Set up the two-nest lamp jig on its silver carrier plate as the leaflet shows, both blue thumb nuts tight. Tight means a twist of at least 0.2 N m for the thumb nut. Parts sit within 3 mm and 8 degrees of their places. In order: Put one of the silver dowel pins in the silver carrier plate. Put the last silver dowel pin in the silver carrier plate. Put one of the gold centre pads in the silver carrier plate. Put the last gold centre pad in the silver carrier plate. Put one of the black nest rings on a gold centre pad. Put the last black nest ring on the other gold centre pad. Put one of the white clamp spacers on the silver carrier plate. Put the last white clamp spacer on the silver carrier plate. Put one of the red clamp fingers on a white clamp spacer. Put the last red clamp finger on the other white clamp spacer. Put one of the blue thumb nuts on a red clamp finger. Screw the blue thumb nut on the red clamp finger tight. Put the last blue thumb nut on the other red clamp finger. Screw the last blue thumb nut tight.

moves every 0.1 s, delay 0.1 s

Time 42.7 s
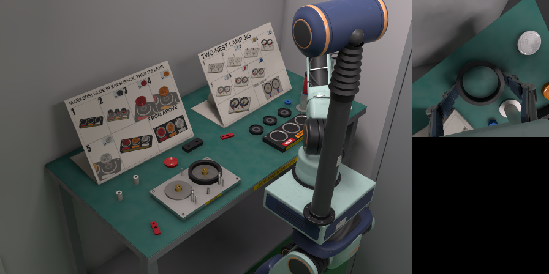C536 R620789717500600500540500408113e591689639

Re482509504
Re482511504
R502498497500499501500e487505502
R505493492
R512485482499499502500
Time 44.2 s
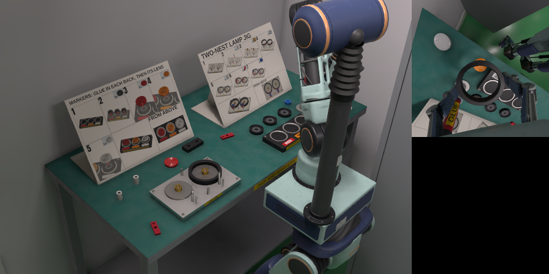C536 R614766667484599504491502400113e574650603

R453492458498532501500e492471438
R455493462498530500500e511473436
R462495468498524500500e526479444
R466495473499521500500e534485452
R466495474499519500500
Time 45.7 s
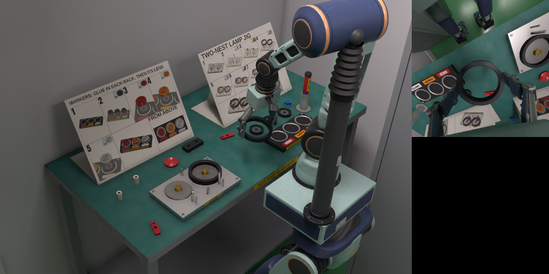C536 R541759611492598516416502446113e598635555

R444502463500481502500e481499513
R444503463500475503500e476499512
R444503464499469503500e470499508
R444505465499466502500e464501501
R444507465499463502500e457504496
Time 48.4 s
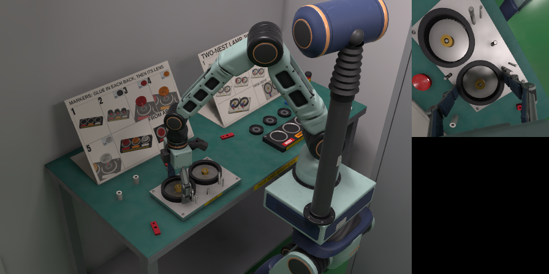C536 R480784565499600500540501408113e540649554

hold
hold
hold
R499494500
R499484500
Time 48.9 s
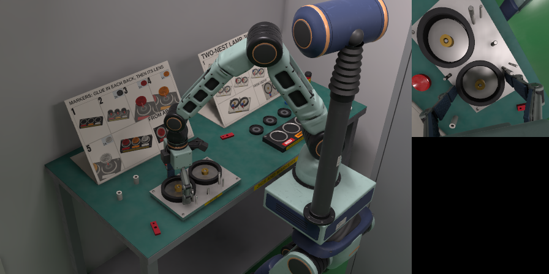C536 R480784565499600500540501408125e540649554

R492476500500503500486
R481472498500507500500
R465476496500511499462
R449483495500516499500
R438491495500519499460
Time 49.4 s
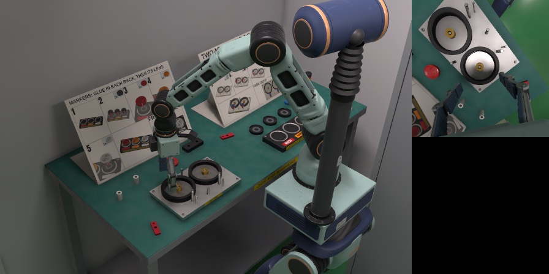C536 R466771564500600501524501403086e538651552

R436497494500520500471
R440503494500520501463
R447511495500518501500
R460517496499513501487
R478519498499507501500e482524497
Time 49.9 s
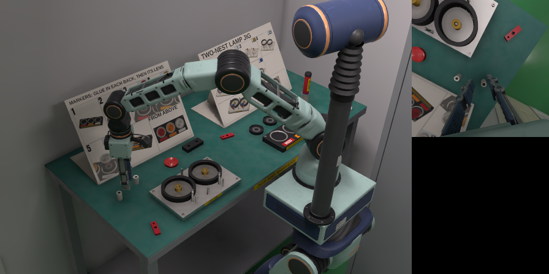C536 R436774561501600500491501400034e517671549

R492514500
R498506500
hold
hold
R500500500
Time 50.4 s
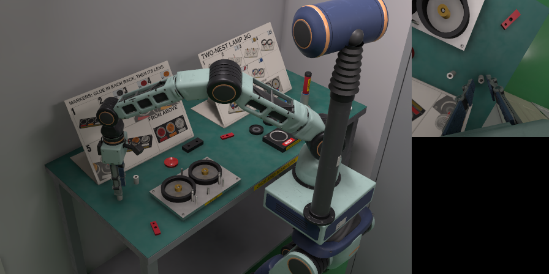C536 R434777561500600500489500401034e515674549

R500504500
R500511500500501500500
R500515499
R499515499
R500512500
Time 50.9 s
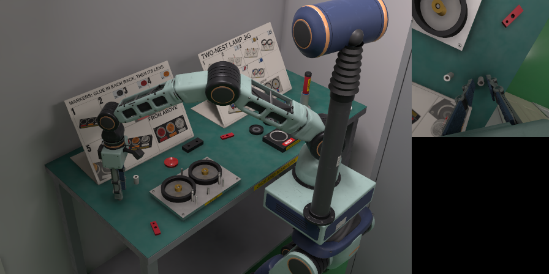C536 R434783561500600500488500401034e513676548

hold
hold
hold
R500500500500500501474
hold
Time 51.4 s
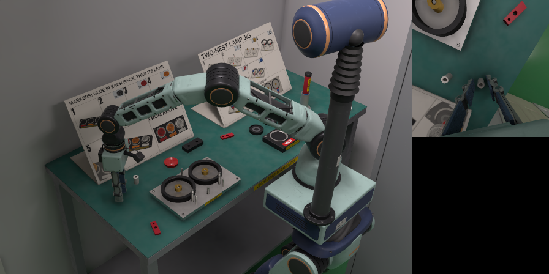C536 R434784561499600500488500401033e513677549

hold
hold
hold
hold
hold
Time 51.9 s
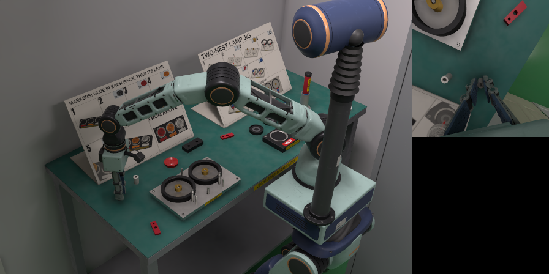C536 R434784561499600500488500401017e513676548

hold
R502490500500501500500
R506479499500502500500
R520471497500506499500
R534468495501511499500
R547469493501516500500
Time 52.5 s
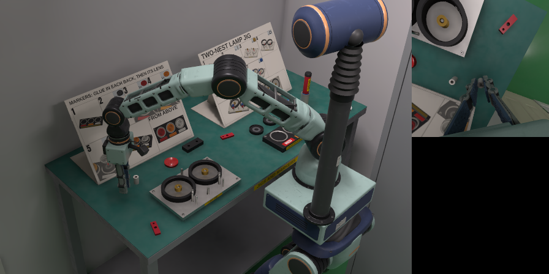C536 R442773560499600500479500402017e522665547

R555473492500518499500
R558478492500519498500
R559482492500520498500
R560486491500521498500
R560490491500520498500
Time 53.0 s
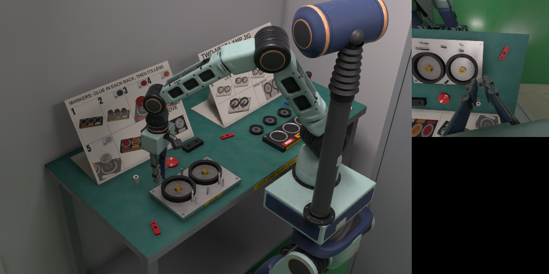C536 R473761555499600500445499417017e549645544

R553499492500518499500
R543507494500515499500
R527513497500509498500
R512514498500504499500e499501495
R503509499
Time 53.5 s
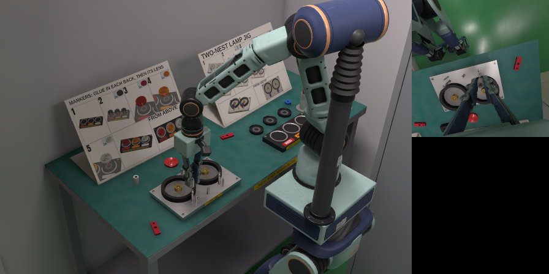C536 R493765553499600500427500431017e562640546

hold
hold
R500500500
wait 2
R500503500
R500507500
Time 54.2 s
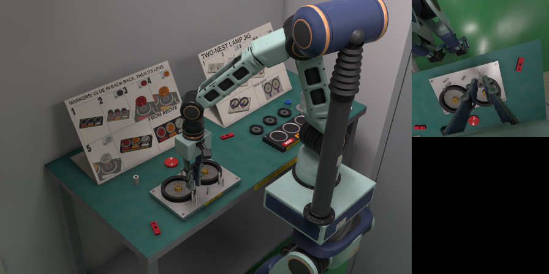C536 R493765552499600500427500431017e561640545

R500509500
R500511499
R500516499
R500519500
R500520500500500501500
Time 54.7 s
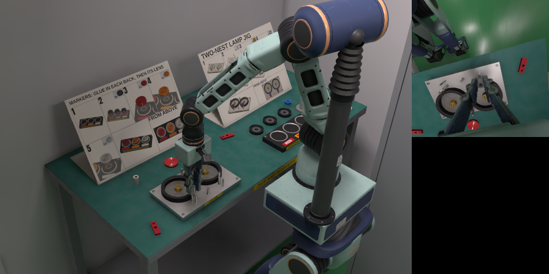C536 R493772552500600500427500431017e556642543

R500517500
R500512500
R500508500
hold
hold
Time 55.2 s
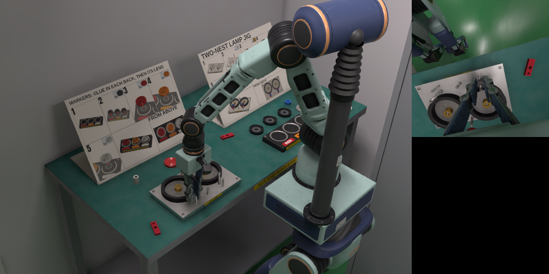C536 R493779552499600500427499431017e552644542

R500502500500500500513
hold
hold
hold
R501498500
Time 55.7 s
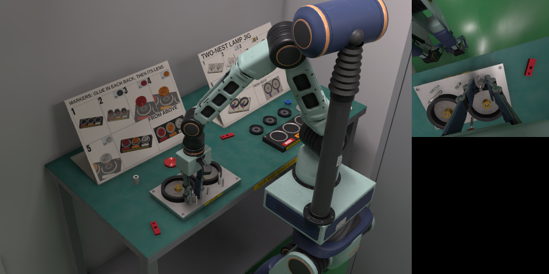C536 R493780552499600500427499431030e552644542

R500492500
R499485501500500499500
R492485507498498498500
R483489514496495497500
R472492523495494495500
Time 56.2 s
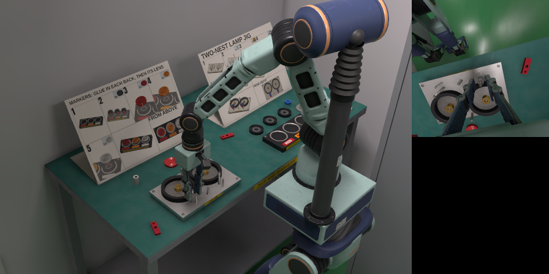C536 R491774554500600498429499430030e552644545

R463492529495494494500
R456497531496497495500
R451502531497501497503e455530509
R449505528499506499500
R447506525502510501500
